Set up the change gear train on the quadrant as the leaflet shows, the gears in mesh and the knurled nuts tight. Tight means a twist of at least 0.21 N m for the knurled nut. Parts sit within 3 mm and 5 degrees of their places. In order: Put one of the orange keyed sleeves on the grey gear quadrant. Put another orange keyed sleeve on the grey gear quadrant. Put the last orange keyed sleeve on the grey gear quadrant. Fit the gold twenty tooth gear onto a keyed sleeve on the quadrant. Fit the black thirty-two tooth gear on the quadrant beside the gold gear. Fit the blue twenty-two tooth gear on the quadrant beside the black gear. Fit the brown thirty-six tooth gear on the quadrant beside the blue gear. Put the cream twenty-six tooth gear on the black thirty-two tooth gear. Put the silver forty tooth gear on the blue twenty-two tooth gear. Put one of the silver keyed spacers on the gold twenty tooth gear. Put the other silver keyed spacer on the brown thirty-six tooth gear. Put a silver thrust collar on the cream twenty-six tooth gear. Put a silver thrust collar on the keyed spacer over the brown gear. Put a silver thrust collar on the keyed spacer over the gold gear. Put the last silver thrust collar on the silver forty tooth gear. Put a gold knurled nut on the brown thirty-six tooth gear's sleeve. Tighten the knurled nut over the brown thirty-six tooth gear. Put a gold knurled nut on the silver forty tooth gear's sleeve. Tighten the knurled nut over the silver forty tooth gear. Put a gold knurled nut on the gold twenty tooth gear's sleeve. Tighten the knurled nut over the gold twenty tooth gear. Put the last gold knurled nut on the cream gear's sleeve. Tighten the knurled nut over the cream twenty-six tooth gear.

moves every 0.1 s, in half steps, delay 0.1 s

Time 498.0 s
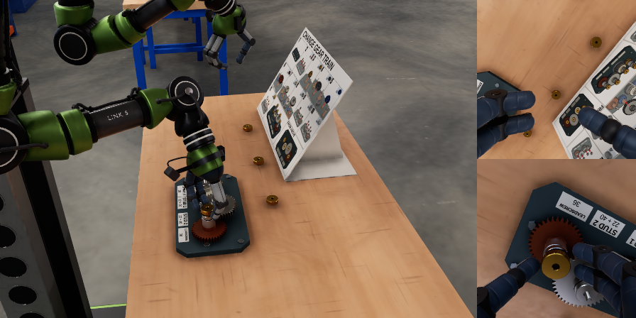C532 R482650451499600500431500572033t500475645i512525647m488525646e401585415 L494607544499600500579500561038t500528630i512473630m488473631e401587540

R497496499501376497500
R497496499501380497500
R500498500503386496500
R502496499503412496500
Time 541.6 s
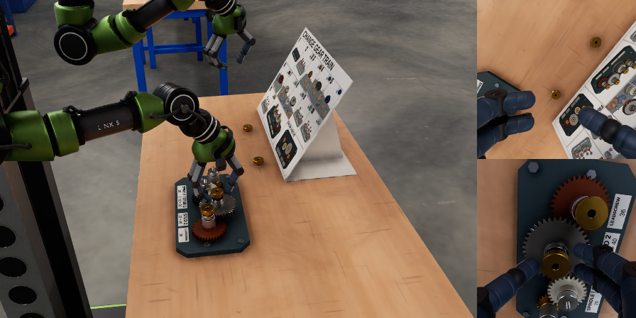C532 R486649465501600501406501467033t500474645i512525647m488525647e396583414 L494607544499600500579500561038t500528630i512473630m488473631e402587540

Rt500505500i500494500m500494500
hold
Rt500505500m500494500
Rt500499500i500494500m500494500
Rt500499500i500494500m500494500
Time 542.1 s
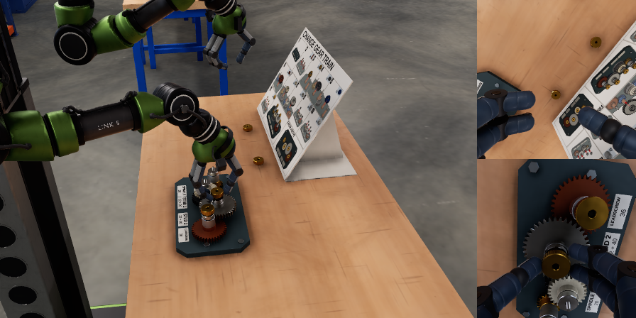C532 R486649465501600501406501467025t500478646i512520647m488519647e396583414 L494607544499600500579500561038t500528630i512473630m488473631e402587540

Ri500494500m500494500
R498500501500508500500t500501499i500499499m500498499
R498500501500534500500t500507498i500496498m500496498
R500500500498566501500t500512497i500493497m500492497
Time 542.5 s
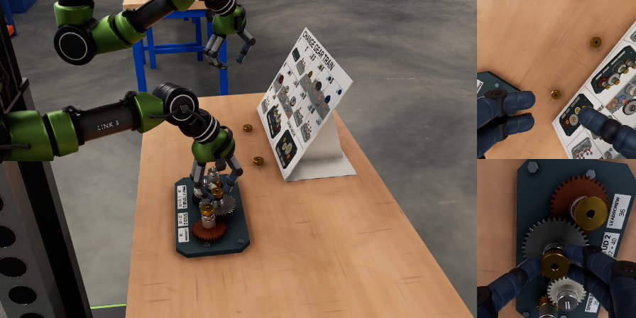C532 R486649465501600501405501468022t500476646i512515647m488516647e396583414 L494607544500600500579500561038t500528630i512473630m488473631e402587540

R501500502500588500500t500514495i500491496m500490496
R501498502500600500500i500491497
R501498502499604498500t500513496m500490496
R500498500499606498500t500512496
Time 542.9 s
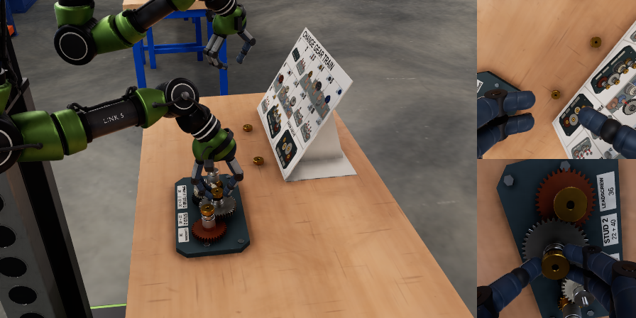C532 R486649465500600500400500507019t500479645i512514646m488515647e400584413 L494607544499600500579500561038t500528630i512473630m488473631e402587540

R500498500499606498500
R500498500499606498500
R500498500497606499500
R500498500498606501500
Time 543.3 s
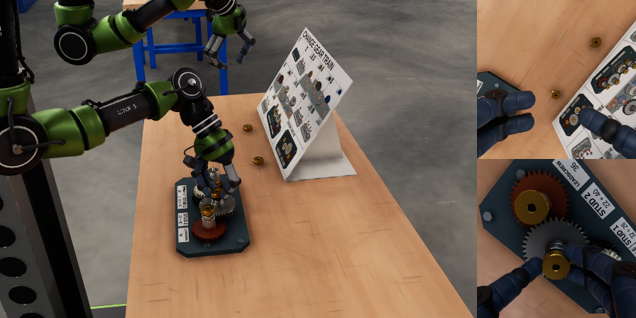C532 R486649465500600501420500560019t500479645i512515646m488515647e408586417 L494607544500600500579500561038t500528630i512473630m488473631e402587540

R500498500498606501500
R500498500500600500500
R500498500498572501500
hold
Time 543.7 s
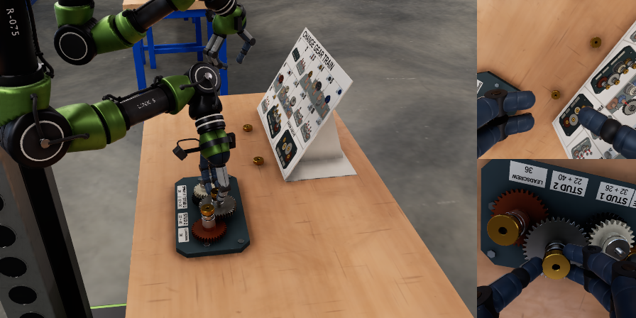C532 R486649465500600500465500594019t500479645i512515646m488515647e415587424 L494607544500600500579500561038t500528630i512473630m488473631e401587540

hold
hold
hold
hold
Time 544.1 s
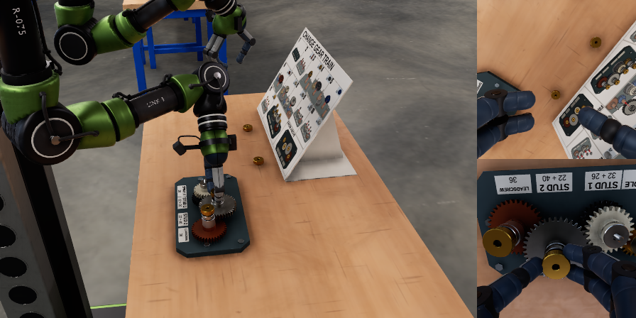C532 R486649465500600499482501598019t500479645i512515646m488515647e418588426 L494607544499600500579500561038t500528630i512473630m488473631e402587540

Rt500508498i500493498m500492498
Rt500502499i500498499m500498499
Rt500499500i500501500m500501500
Rt500498500i500502500m500502500
Rt500497500i500503500m500503500
Rt500496500i500505500m500505500
R497500499t500496501i500508500m500507500
Rt500499501
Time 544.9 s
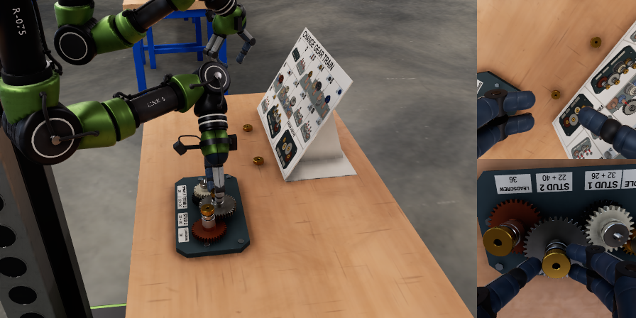C532 R486649465500600499482501598026t500476645i512519647m488519647e418588427 L494607544499600500579500561038t500528630i512473630m488473631e402587540

Ri500504500
Rt500501500
R497498499502492499500
R497498499502458499500
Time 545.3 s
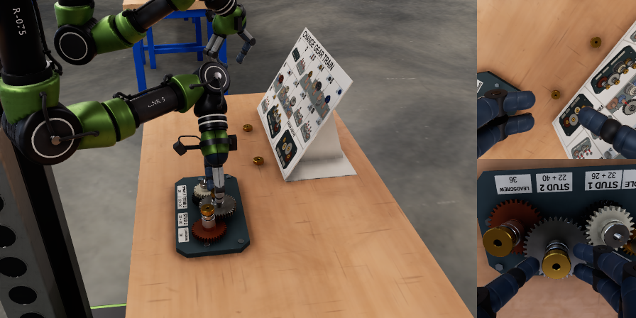C532 R486649465500600499482501598033t500474646i512525647m488525647e418588426 L494607544499600500579500561038t500528630i512473630m488473631e401587540

R497498499500422500500
R497500499500392500500
R496500497499380498500
R496500497501376497500
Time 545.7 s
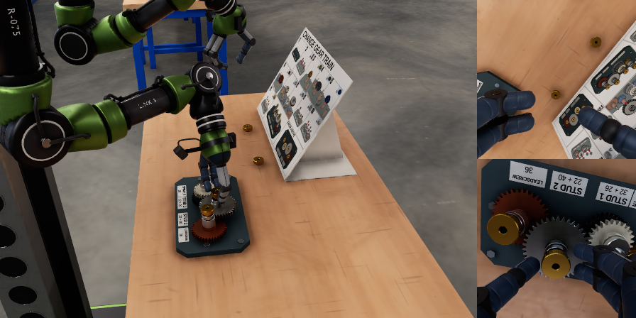C532 R486649465499600500452500588033t500475646i512525647m488525647e414587423 L494607544499600500579500561038t500528630i512473630m488473631e401587540

R496500497501374497500
R497498499501374497500
R498498501501374497500
R497498499501376497500
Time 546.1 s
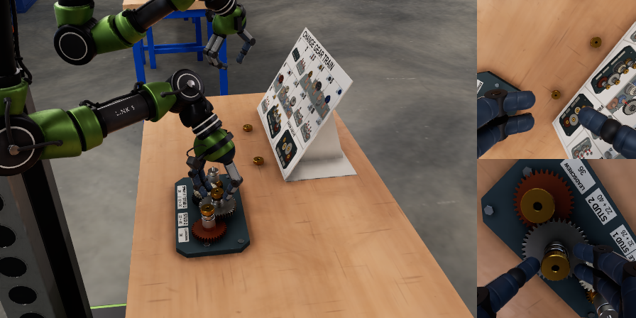C532 R486649465499600500407499537033t500475646i512525647m488525647e405585415 L494607544499600500579500561038t500528630i512473630m488473631e402587540

R498498501503384496500
R500498500503416496500
R502498499503452496500
R502498499
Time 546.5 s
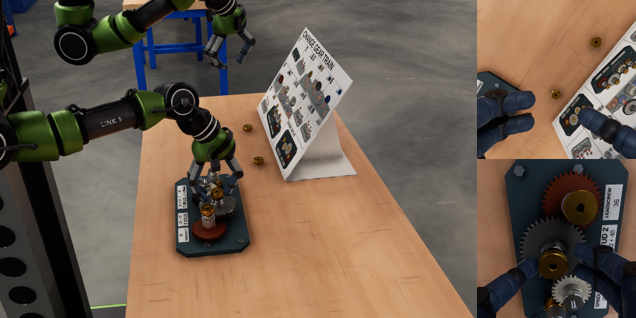C532 R485649465499600500403499476033t500474646i512525647m488525647e397583413 L494607544499600500579500561038t500528630i512473630m488473631e402587540

hold
hold
hold
Rt500504500i500496500m500496500
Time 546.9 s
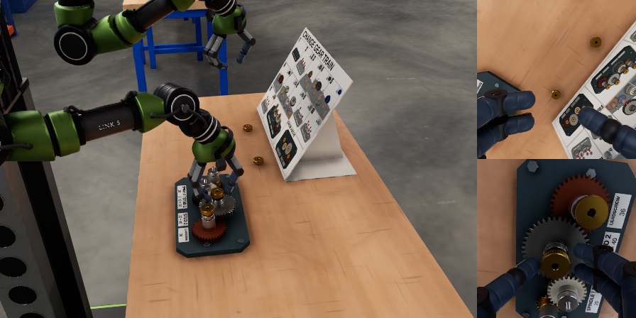C532 R486649465500600500405500467033t500474646i512525647m488525647e396583414 L494607544499600500579500561038t500528630i512473630m488473631e402587540

Rt500505500i500494500m500494500
Rt500505500
Rt500501500i500494500m500494500
Ri500494500m500494500
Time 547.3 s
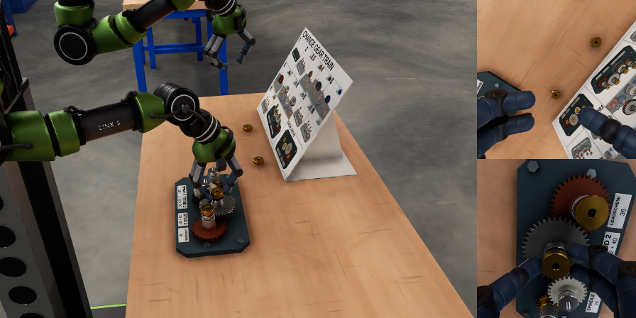C532 R486649465500600500405500467025t500478646i512520647m488520647e396583414 L494607544499600500579500561038t500528630i512473630m488473631e402587540

Ri500494500m500494500
R497500499500502500500i500499500m500494500
R497498499500528500500t500506498i500497498m500497498
R497498499500560500500t500511496i500493497m500494497
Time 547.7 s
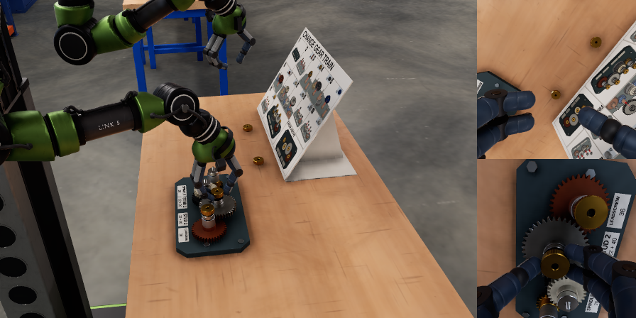C532 R486649465500600500405500468022t500477646i512516647m488515648e396583414 L494607544500600500579500561038t500528630i512473630m488473631e402587540

R500498500500586500500t500512496
R500498500499598498500m500494498
R500498500499604498500t500513496i500493498m500493498
R500498500499606498500m500493497
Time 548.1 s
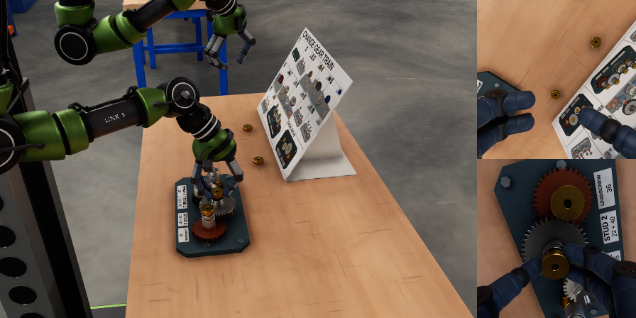C532 R486649465499600500401499511019t500478645i512515646m488515647e400584413 L494608544499600500579500561038t500528630i512473630m488473631e401587540

R497498499499606498500i500492497m500492497
R497498499499606498500t500513496
R497498499497606499500i500491497m500491497
R497498499498606501500t500513495
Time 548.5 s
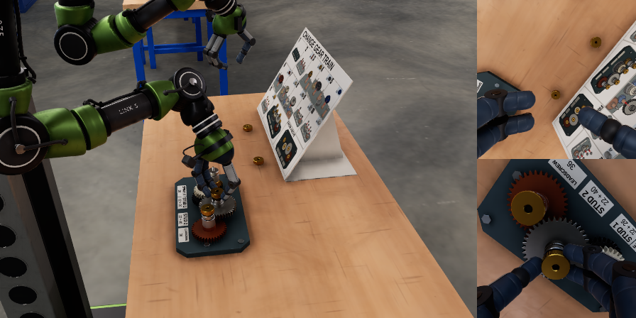C532 R486649465500600501423500564019t500479645i512515646m488515646e407586417 L494607544499600500579500561038t500528630i512473630m488473631e401587540

R497498499498606501500
R497498499498602501500
R497498499498576501500
R497498499498546501500
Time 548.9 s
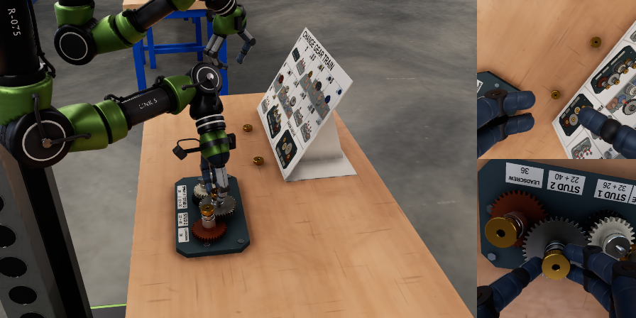C532 R486649465500600500469500595019t500479645i512515646m488515647e415587424 L494607544499600500579500561038t500528630i512473630m488473631e401587540

hold
hold
hold
hold
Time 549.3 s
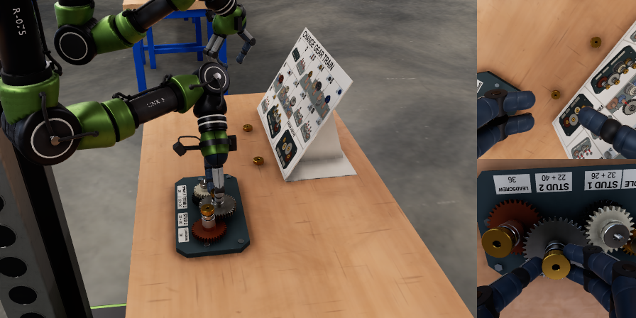C532 R486649465500600500483500598019t500479645i512515646m488515647e417588426 L494607544499600500579500561038t500528630i512473630m488473631e401587540

Rt500510497i500493497m500492497
Rt500504499i500497499m500497499
Rt500499500i500501500m500501500
Rt500498500i500502500m500502500
Rt500497500i500503500m500503500
Rt500496500i500504500m500504500
Rt500495500i500507500m500508500
Rt500498500m500506500
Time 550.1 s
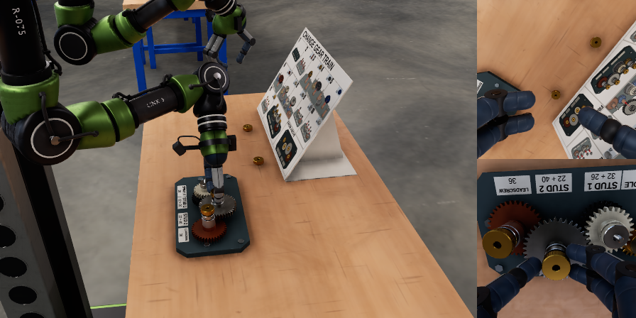C532 R486649465500600499483500599026t500476645i512519647m488519647e417588426 L494607544500600500579500561038t500528630i512473630m488473631e401587540

Rt500501500
hold
R498498501500496500500t500501500
R497500499500464500500
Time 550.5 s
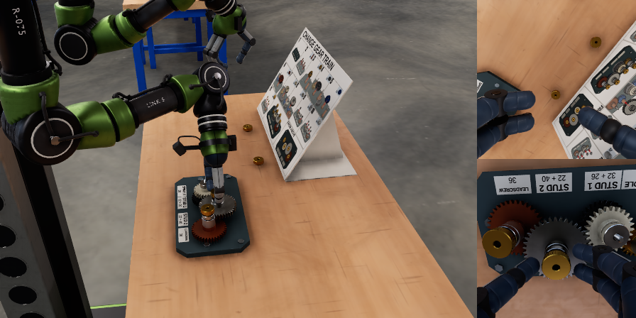C532 R486649465500600499483500598033t500475645i512524647m488525647e417588426 L494607544499600500579500561038t500528630i512473630m488473631e402587540

R497500499500428500500
R499500498500396500500
R497498499501382497500
R497496499501376497500
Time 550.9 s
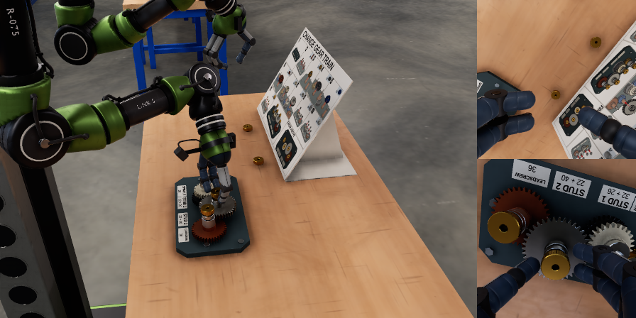C532 R486649465499600500447500585033t500475645i512524647m488525647e414587423 L494607544499600500579500561038t500528630i512473630m488473631e401587540

R497496499501374497500
R499498498501374497500
R499498498501374497500
R499498498501376497500
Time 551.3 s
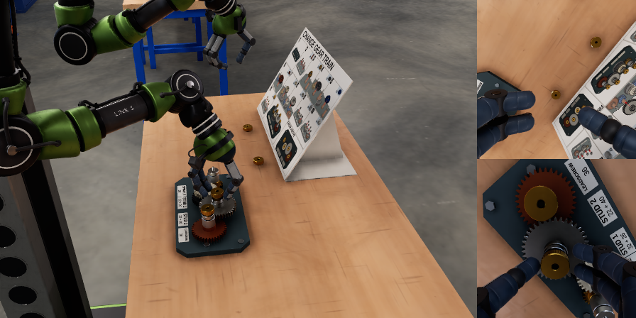C532 R486649465499600500405499533033t500475645i512524647m488525647e405585416 L494607544499600500579500561038t500528630i512473630m488473631e402587540

R499498498502382499500
R502496499503408496500
hold
R502498499503474496500
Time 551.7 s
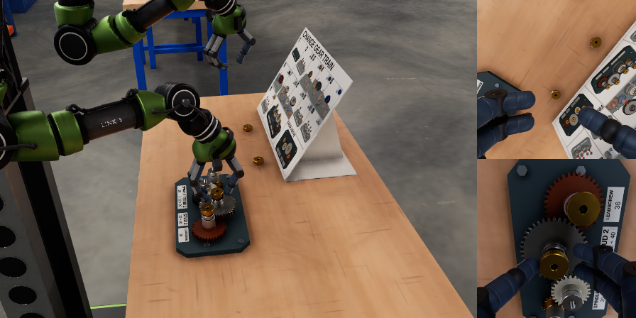C532 R486649465499600500404499474033t500475645i512524647m488525647e398583414 L494607544499600500579500561038t500528630i512473630m488473631e402587540

hold
hold
hold
hold
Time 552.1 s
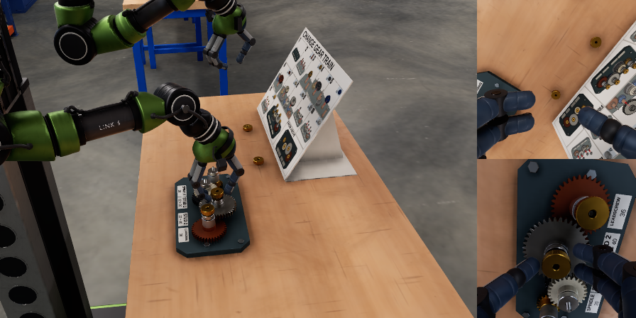C532 R486649465500600500406500467033t500475645i512524647m488525647e396583414 L494607544499600500579500561038t500528630i512473630m488473631e402587540

Rt500501500i500498500m500497500
Rt500504500i500495500m500494500
hold
Rt500504500i500495500m500494500
Rt500504500i500495500m500494500
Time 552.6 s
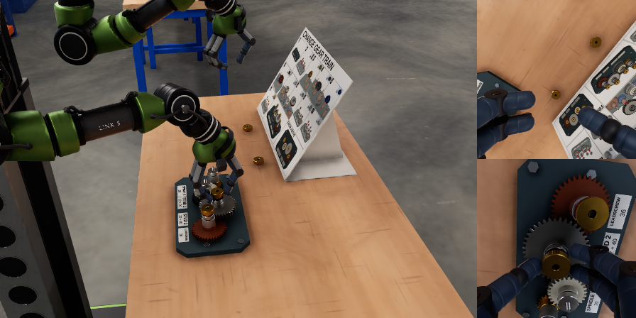C532 R486649465500600500406500467025t500478645i512520647m488520647e396583414 L494607544499600500579500561038t500528630i512473630m488473631e402587540

Rt500499500i500495500m500494500
Ri500495500m500499499
R497498499500522500500t500502500i500499500m500497499
R498500501500554500500t500509498i500497499m500494498
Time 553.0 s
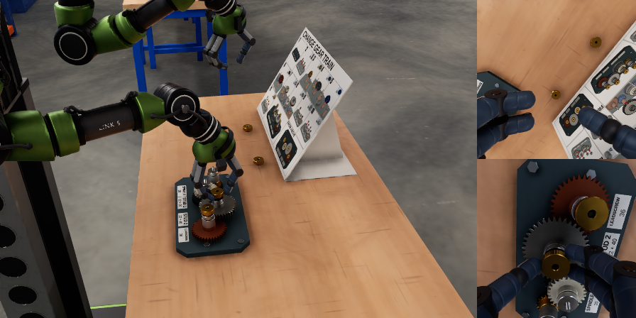C532 R486649465500600500405500467023t500477646i512516647m488517647e396583414 L494607544500600500579500561038t500528630i512473630m488473631e402587540

R498500501500582500500t500512496i500495497m500492497
R500500500499598498500
R499498498499604498500t500511496i500494498
R497498499499606498500t500512496m500492498
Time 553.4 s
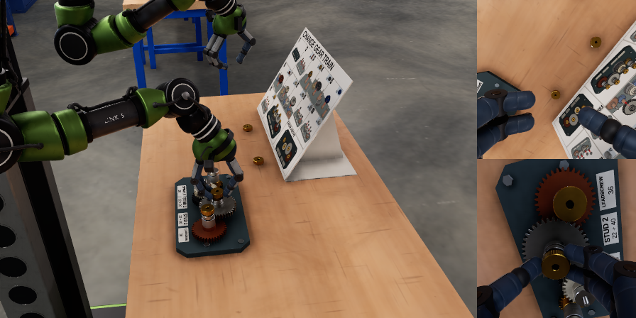C532 R486649465500600500400499508019t500479645i512516646m488515646e400584413 L494607544499600500579500561038t500528630i512473630m488473631e402587540

R497498499499606498500i500493498m500491497
R498498501497606499500t500512496
R498498501497606499500t500513496i500492497m500491497
R498498501498606501500
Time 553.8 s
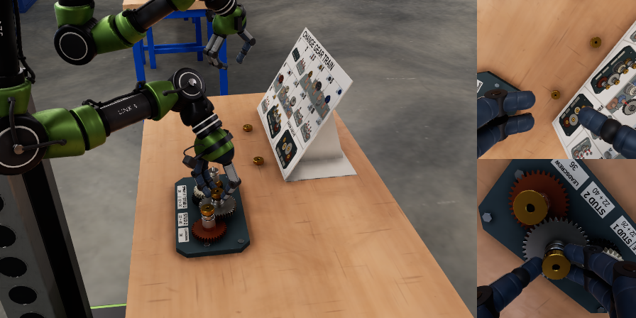C532 R486649465500600500421500561019t500479645i512516646m488515647e407586417 L494607544499600500579500561038t500528630i512473630m488473631e401587540

R498498501500606500500
R500498500498604501500
R498498501498582501500
R498498501498550501500
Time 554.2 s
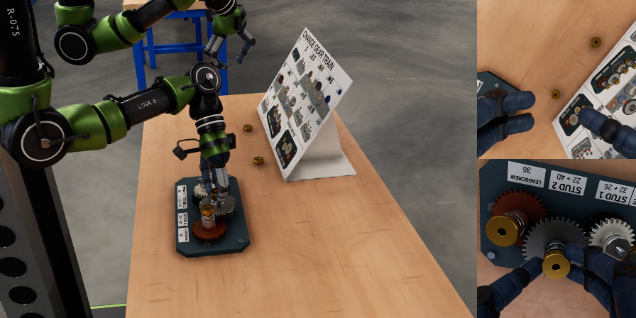C532 R486649465500600500467500594019t500480645i512515646m488515647e414587424 L494607544499600500579500561038t500528630i512473630m488473631e401587540

hold
hold
hold
R497498499500502500500
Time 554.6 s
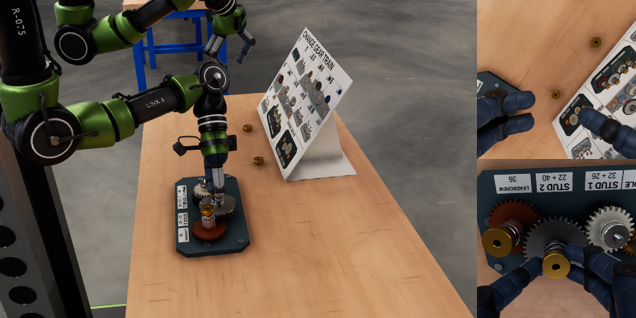C532 R486649465500600500482500598019t500479645i512515646m488515647e417588426 L494607544499600500579500561038t500528630i512473630m488473631e401587540

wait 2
Rt500512496i500493497
Rt500505499i500497499m500496499
Rt500499500i500501500m500501500
Rt500498500i500502500m500502500
Rt500497500i500503500m500503500
Rt500497500i500504500m500504500
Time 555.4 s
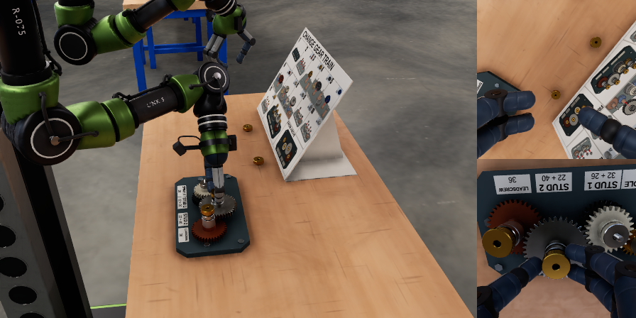C532 R486649465500600500482500598023t500477645i512517646m488517647e417588426 L494607544499600500579500561038t500528630i512473630m488473631e401587540

Rt500496500i500506500m500508500
Rt500498500m500506500
Ri500504500
hold
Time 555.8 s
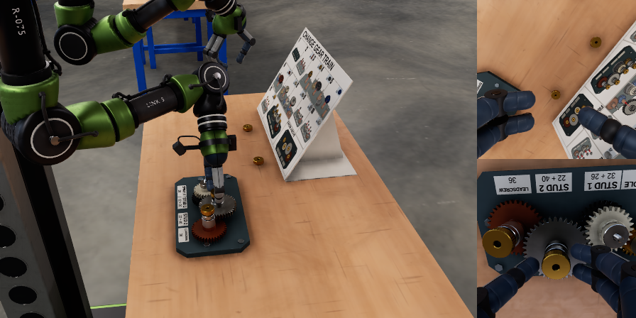C532 R486649465500600500482500598032t500474645i512523646m488524647e417588426 L494607544499600500579500561038t500528630i512473630m488473631e401587540

R500498500500498500500
R500498500500472500500
R497500499500434500500
R496500497500402500500
R496500497499384498500
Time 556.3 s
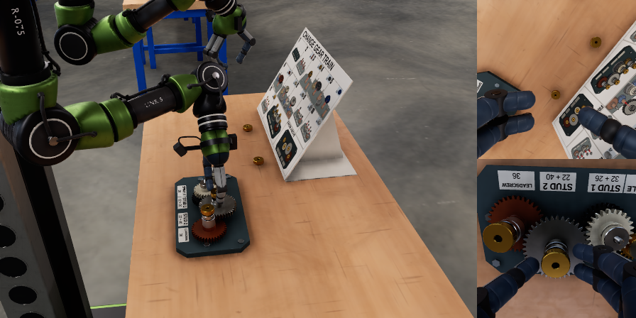C532 R486649465500600500470500596033t500474645i512524646m488525647e416587425 L494607544499600500579500561038t500528630i512473630m488473631e401587540

R499498498501378497500
R497496499501374497500
R497498499501374497500
R497498499501374497500
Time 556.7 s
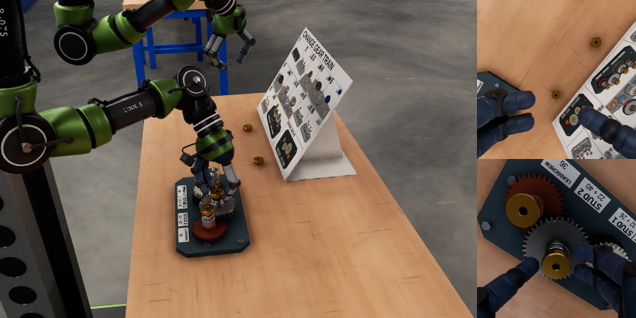C532 R486649465499600500419500559033t500474645i512524646m488525647e408586418 L494607544499600500579500561038t500528630i512473630m488473631e401587540

R497498499502376499500
R499498498502380499500
R502498499503402496500
R502496499502438495500
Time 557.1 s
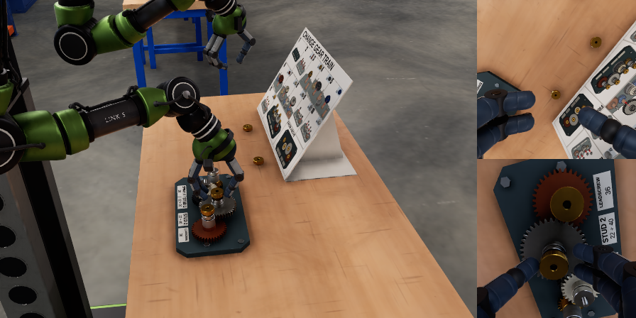C532 R485649465498600499400498494033t500474645i512524646m488525647e399584414 L494607544499600500579500561038t500528630i512473630m488473631e402587540

hold
R500498500501488497500
hold
hold
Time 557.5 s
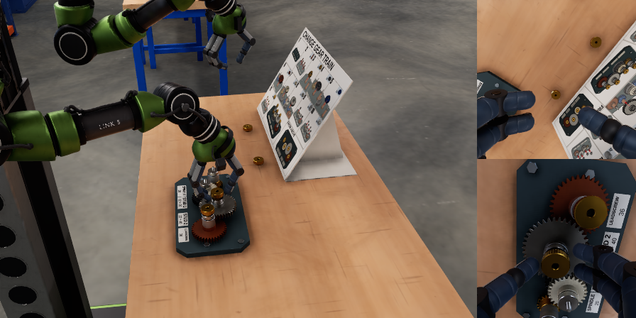C532 R486649465500600500405500468033t500474645i512524646m488525647e396583414 L494607544500600500579500561038t500528630i512473630m488473631e402587540

hold
hold
Rt500505500i500495500m500494500
hold
Rt500505500m500494500
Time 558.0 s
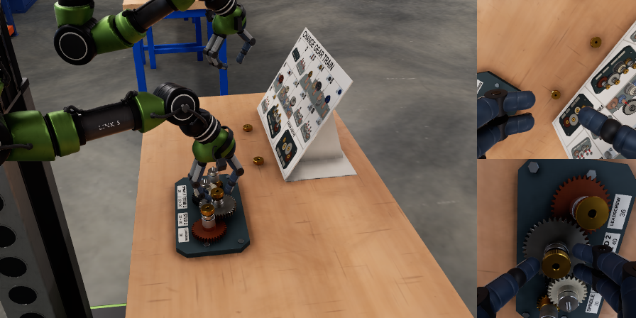C532 R486649465501600500406500467029t500476645i512523646m488522647e396583414 L494607544499600500579500561038t500528630i512473630m488473631e402587540

Rt500505500i500495500m500494500
Rt500499500i500496500m500494500
Rt500499500i500496500m500494500
R497500499500518500500i500495500m500499499
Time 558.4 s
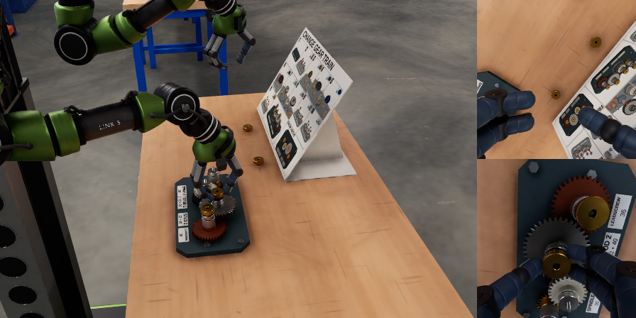C532 R486649465500600500406500467022t500478646i512518647m488517647e396583414 L494607544499600500579500561038t500528630i512473630m488473631e402587540

R497500499500548500500t500507498i500498499m500496498
R498500501500576500500t500512496i500496498m500493497
R498500501500594500500t500514496i500495498m500491497
R500500500499602498500t500512496i500496498m500493497
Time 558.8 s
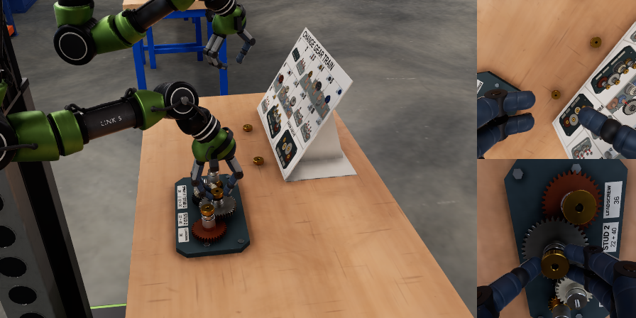C532 R486649465500600500400500492020t500478645i512516646m488515647e398583413 L494607544499600500579500561038t500528630i512473630m488473631e402587540

R498498501499606498500t500513496i500495498m500492497
R497498499499606498500t500513496i500493498m500491497
R497498499499606498500m500490497
R497498499499606498500
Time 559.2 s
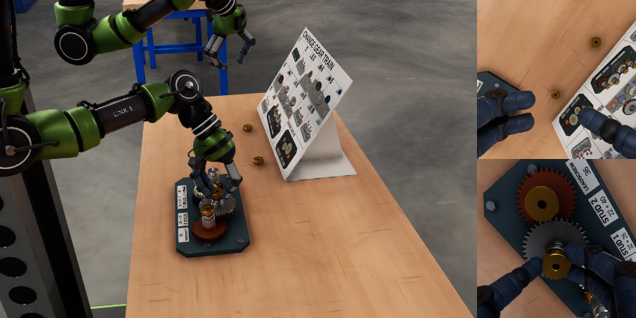C532 R486649465500600500412500547019t500480645i512516646m488516646e405585415 L494607544499600500579500561038t500528630i512473630m488473631e401587540

R497498499498606501500t500514495i500493497
R497500499498606501500
R497498499498606501500
R496498500498588501500
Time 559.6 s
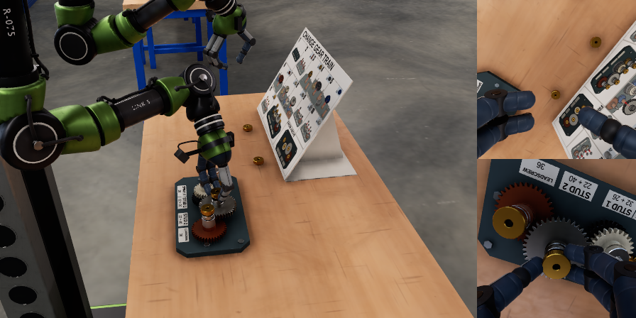C532 R486649465500600500452500588019t500480645i512516646m488516647e412587421 L494607544499600500579500561038t500528630i512473630m488473631e401587540

R496498500498558501500
hold
hold
hold
